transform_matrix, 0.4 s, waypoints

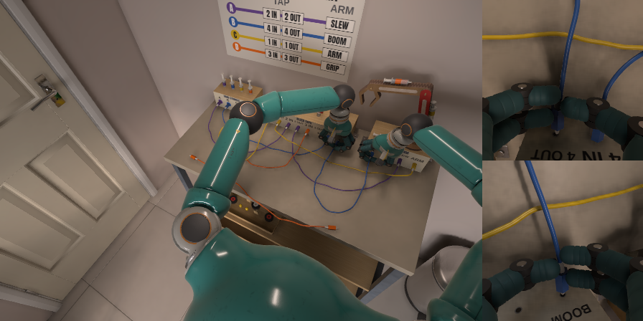R 635 -37 30, 12 33 -93, 1 94 34, 2, tips 0 -11 129, 12 6 131, -12 10 131. L 639 84 29, 3 -4 -100, 1 100 -4, 2, tips 0 7 130, 12 -9 129, -12 -15 131. Base. Camera -33 -37 826, 47 39 -79, 51 -85 -12
right matrix: -0.993 0.014 0.120 0.635 0.054 0.941 0.334 -0.037 -0.108 0.338 -0.935 0.030; gripper: 0.002; thumb: 0.000 -0.011 0.129; index: 0.012 0.006 0.131; middle: -0.012 0.010 0.131
left matrix: -1.000 0.008 0.028 0.639 0.007 0.999 -0.040 0.084 -0.028 -0.039 -0.999 0.029; gripper: 0.002; thumb: 0.000 0.007 0.130; index: 0.012 -0.009 0.129; middle: -0.012 -0.015 0.131
base: 0.000 0.000 0.000

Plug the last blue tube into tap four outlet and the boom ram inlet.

right matrix: -0.993 0.014 0.120 0.644 0.054 0.941 0.334 -0.036 -0.108 0.338 -0.935 0.030; gripper: 0.000; thumb: 0.000 -0.008 0.128; index: 0.012 0.003 0.129; middle: -0.012 0.007 0.129
left matrix: -1.000 0.009 0.029 0.648 0.008 0.999 -0.039 0.084 -0.030 -0.039 -0.999 0.029; gripper: 0.000; thumb: 0.000 -0.008 0.119; index: 0.012 0.000 0.124; middle: -0.012 -0.001 0.124
